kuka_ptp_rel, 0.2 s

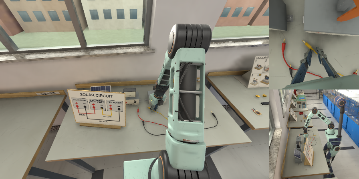R joints 9 41 -1 117 7 19 -36, 468 -67 22, 6 2 -100, 33 -94 0, 23. Torso joints 390. Base. Camera 1 128 728, 70 -6 -71, -9 -100 0

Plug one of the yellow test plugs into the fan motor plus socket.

PTP_REL {A1 -0.54, A2 0.50, A3 0.01, A4 -1.45, A5 -0.30, A6 0.94, A7 0.06}
